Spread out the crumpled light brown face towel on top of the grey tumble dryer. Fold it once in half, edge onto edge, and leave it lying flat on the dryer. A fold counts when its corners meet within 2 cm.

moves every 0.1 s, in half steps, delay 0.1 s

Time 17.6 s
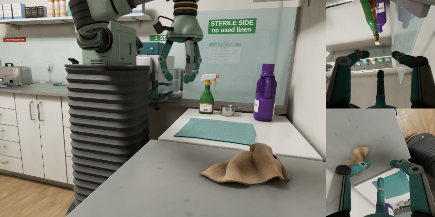C512 R514509399499600500480500598052t500466647i529517647m471517647e449467418 L511542590587465465546531583059t500538647i533481647m467481647e396541631

L494480505
L496492502
hold
hold
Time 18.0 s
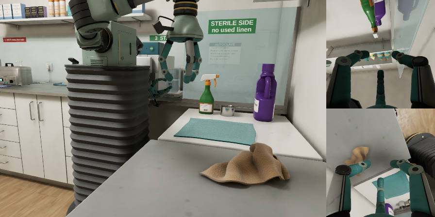C512 R514509399499600500480500598052t500466647i529517647m471517647e449467418 L510536590585460465548529583059t500538647i533481647m467481647e395540631

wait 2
L500498503498502499500
L500494503497504498500
L503490502492506497500
L503484502490510497500
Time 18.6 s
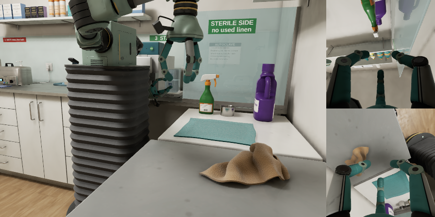C512 R514509399499600500480500598052t500466647i529517647m471517647e449467418 L510536590584459465549530582059t500538647i533481647m467481647e396541631

L504480501486514495500e521512515
L506472502483518493500e526514522
L508468503479522492500e534518525
L509462502474528491500e544520535
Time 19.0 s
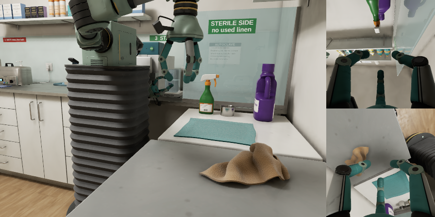C512 R514509399499600500480500598052t500466647i529517647m471517647e449467418 L511533590580453462557535575059t500538647i533481647m467481647e399542634

L510456503471534489500e552520541
L509448504468540489500e561522545
L510442507467546488500e569522551
L510434510464552488500e579522555
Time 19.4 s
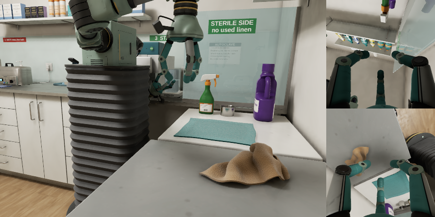C512 R514509399500600500480500598052t500466647i529517647m471517647e449467418 L512525589568442456572543555059t500538647i533481647m467481647e407545641

L501500506499500502500
hold
L499500504
hold
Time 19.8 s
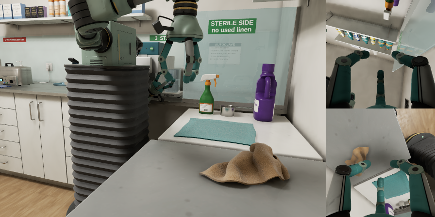C512 R514509399500600500480500598052t500466647i529517647m471517647e449467418 L512524589567441455573543553059t500538647i533481647m467481647e408546642

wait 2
L499500504499496502500
L495500504495490504500
L490500503492484507500
L486496499491482506500
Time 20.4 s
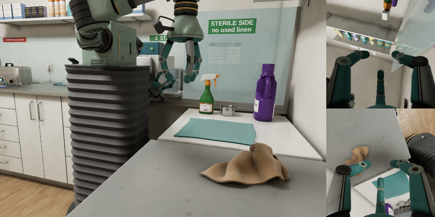C512 R514509400499600500480500598052t500466647i529517647m471517647e449467418 L512524590569441458571545555059t500538647i533481647m467481647e407546641

L488496499494486505500
R497496500
L499498502499496502500
hold
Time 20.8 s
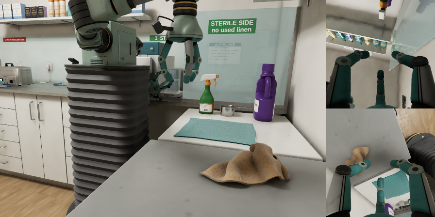C512 R514509399500600500480500598052t500466647i529517647m471517647e449467418 L510524589574442466565549558059t500538647i533481647m467481647e402545633

R501496506
L498498503
R496494502 L496496502
R496484502e500488500 L496486502e499488494
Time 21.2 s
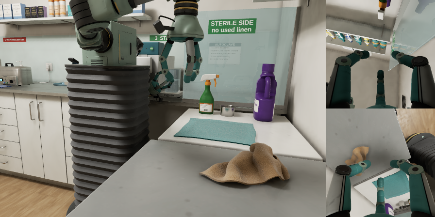C512 R514509399499600500480500598052t500466647i529517647m471517647e449467418 L511524589574442466565549559059t500538647i533481647m467481647e402545632

R498466503e502470501 L499468502e502472494
R499446504e504452501 L500450503e501454496
R499432504e504440501 L500436503e501446498
R499434504e503440502 L498436503e500444500
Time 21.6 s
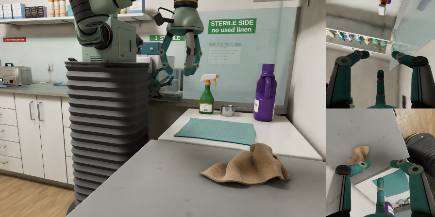C512 R514503399500600500480500598052t500466647i529517647m471517647e449463418 L510518589574442466565549559059t500538647i533481647m467481647e401541632

R498438503e503444502 L498440503e500446500
R499444502e502448501 L498446503e501448498
R499446502e502450501 L499448502e503450500
R499450502e502450501 L499450502e503450500
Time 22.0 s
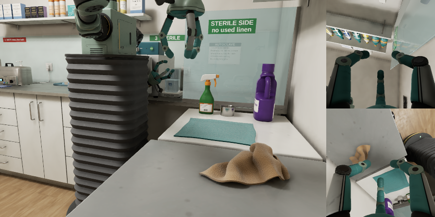C512 R514492399500600500480500598052t500466647i529517647m471517647e449453418 L510508589574442466565549559059t500538647i533481647m467481647e401532632

R498456503e500456500 L499458502e504452498
R498470503e500468500 L498472503e504464498
Le504480498
hold
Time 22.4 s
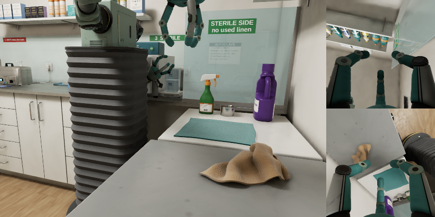C512 R514486399500600500480500598052t500466647i529517647m471517647e449445418 L510501589574442466565549559059t500538647i533481647m467481647e401523632

hold
hold
hold
L516488499494502498500
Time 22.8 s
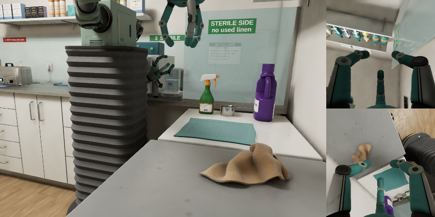C512 R514486399499600500480500598052t500466647i529517647m471517647e449445418 L510502589574442466565549559059t500538647i533481647m467481647e401522632

L535476496488506496500
R499496504 L561460488479510495500
L579446484472512494500
L590432479469516492500
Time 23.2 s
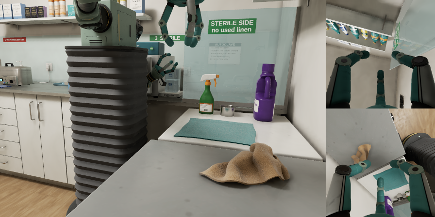C512 R514486399500600500480500598052t500466647i529517647m471517647e449445418 L517498588572438468568552552059t500538647i533481647m467481647e407527631

L593420479467518491500
L589410476467522491500
L582406476468524493500
L573414472468528499500
